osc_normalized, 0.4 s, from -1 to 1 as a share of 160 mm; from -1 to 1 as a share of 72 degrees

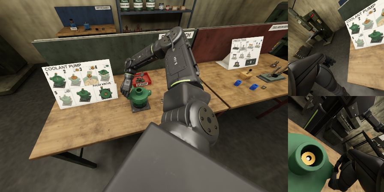R 437 -366 119, 13 14 -98, -43 90 7, 8, tips 14 22 91, 15 49 92, 6 37 62, -8 33 55, -18 33 50. L 559 103 305, 0 0 -100, -100 0 0, 81, tips 13 10 103, 18 -89 104, 3 -90 105, -11 -90 102, -24 -88 86. Base. Head -56 48. Camera 98 -66 598, 38 -56 -74, -83 -56 0

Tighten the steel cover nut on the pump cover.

[0.002, -0.008, -0.001, -0.008, 0.020, -0.149, 1.00, 0.000, 0.011, -0.002, 0.003, -0.020, -0.003, 0.000, 0.000, -0.029, 0.000, -0.001, -0.019, 0.006, 0.000, -0.015, 0.000, 0.000, 0.000, 0.000, 0.000, 0.000, -1.00, 0.000, 0.000, 0.000, 0.000, 0.000, 0.000, 0.000, 0.000, 0.000, 0.000, 0.000, 0.000, 0.000, 0.000, 0.000, 0.000, 0.000, 0.000, 0.000, 0.000]
